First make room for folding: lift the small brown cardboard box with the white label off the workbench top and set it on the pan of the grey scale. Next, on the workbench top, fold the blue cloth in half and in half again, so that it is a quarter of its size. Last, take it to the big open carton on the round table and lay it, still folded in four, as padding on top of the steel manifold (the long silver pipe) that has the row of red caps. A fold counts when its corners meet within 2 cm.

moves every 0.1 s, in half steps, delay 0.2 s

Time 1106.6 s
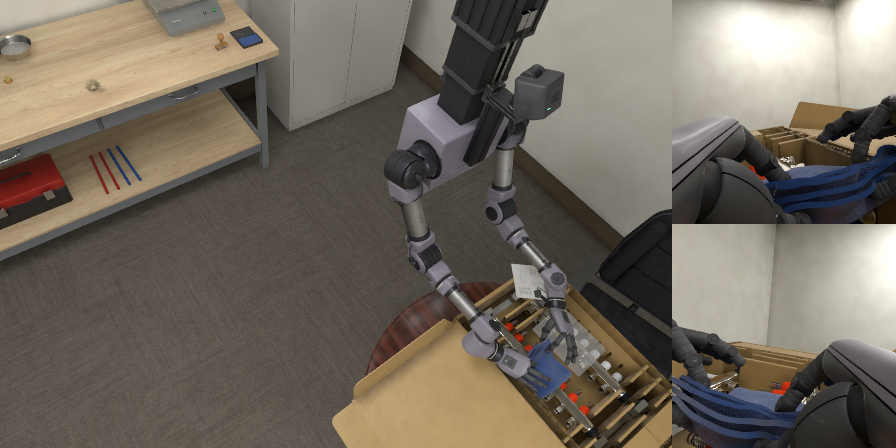C555 R696908391568572513559456432044t523530626i521553622m505627621r481631610l457616593e605861464 L715908406463572442459544580043t521466625i521442627m505373621r481369610l457384593e679862517

Ri500505502
Ri500505501
Ri500505501
Ri500505501
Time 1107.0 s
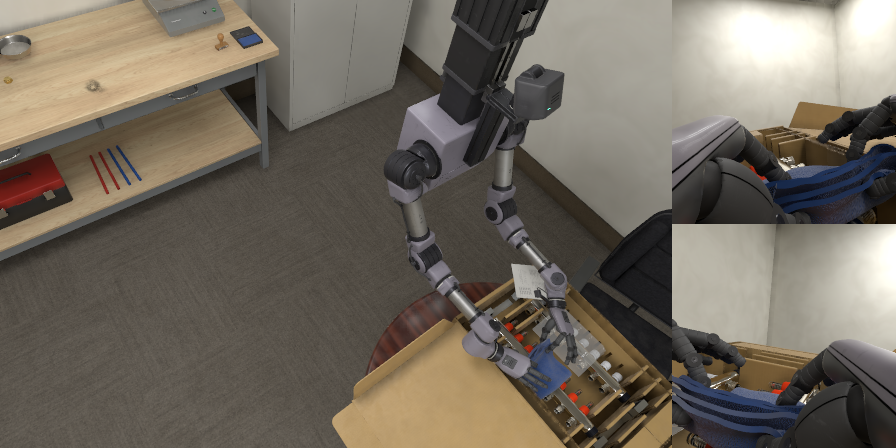C555 R696908391568572513559456432044t521535625i522561625m505627621r481631610l457616593e605861464 L715908406463572442459544580043t521466625i521442627m505373621r481369610l457384593e679862517

Ri500505501
Ri500506501
Ri501506501
Ri501506501
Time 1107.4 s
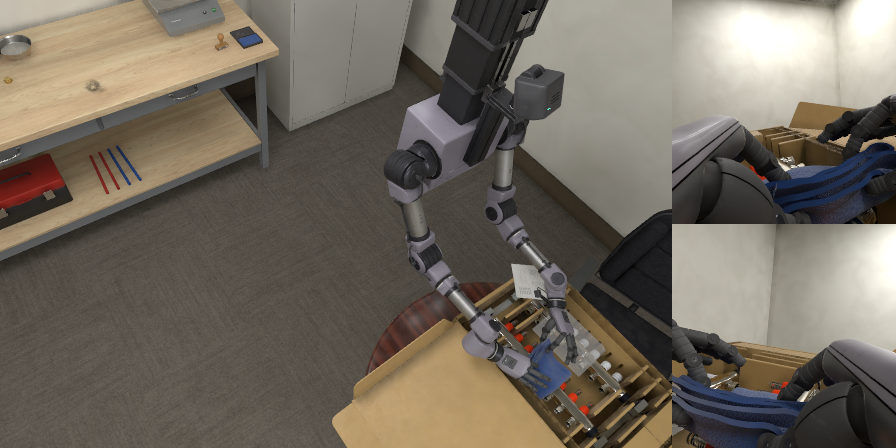C555 R696908391568572513559456432046t522536624i522568626m505627621r481631610l457616593e605861464 L715908406463572442459544580043t521466625i521442627m505373621r481369610l457384593e679862517

Ri501506501 Li500498500
Rt500499501i501506501
Ri501506500 Li500494501
Ri501506500 Li500494501
